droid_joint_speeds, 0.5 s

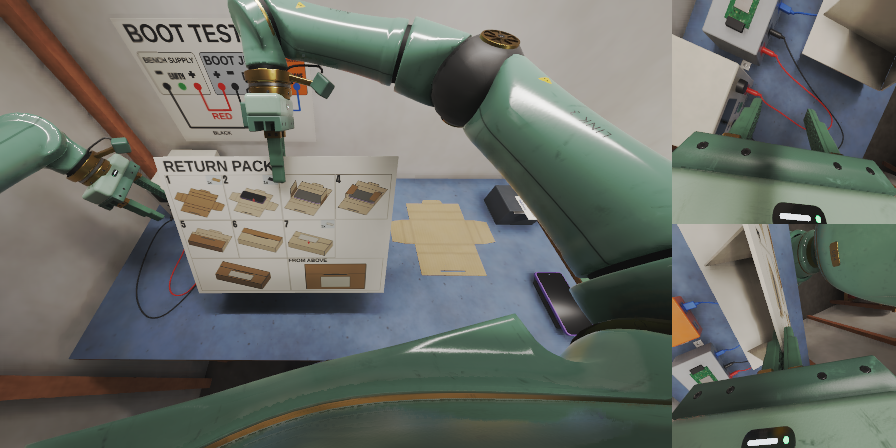R joints 99 5 -87 63 -106 130 -61, 438 14 325, -49 11 -86, -84 19 50, 3. L joints 82 46 -84 58 139 -95 -56, 566 326 175, -3 -43 -90, -100 4 1, 60. Torso joints 376. Base. Head -13 55. Camera 124 -16 601, 56 -13 -82, -22 -97 0

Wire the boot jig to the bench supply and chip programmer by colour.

[-0.11, -0.15, -0.07, -0.21, -0.02, -0.10, -0.07, 1.00, 0.00, 0.00, 0.00, 0.00, 0.00, 0.00, 0.00, 0.46, 0.000, 0.000, 0.000, 0.000, 0.00, 0.00]
